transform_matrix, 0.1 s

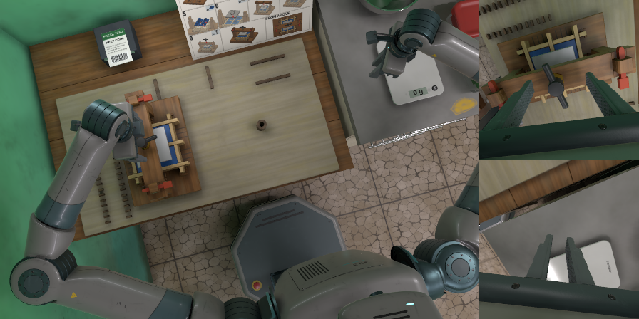R 593 -338 166, 0 0 -100, 84 -53 0, 24. L 581 372 220, 0 0 -100, 99 -17 0, 94. Base. Camera 358 157 1199, 9 -3 -100, -29 -96 0
right matrix: 0.535 0.845 0.000 0.593 0.845 -0.535 -0.002 -0.338 -0.002 0.001 -1.000 0.166; gripper: 0.024
left matrix: 0.168 0.986 -0.001 0.581 0.986 -0.168 0.004 0.372 0.004 -0.001 -1.000 0.220; gripper: 0.094
base: 0.000 0.000 0.000

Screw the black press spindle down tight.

right matrix: 0.535 0.845 0.000 0.593 0.845 -0.535 -0.001 -0.338 -0.001 0.001 -1.000 0.165
left matrix: 0.172 0.985 -0.003 0.575 0.985 -0.172 0.001 0.368 0.001 -0.003 -1.000 0.219
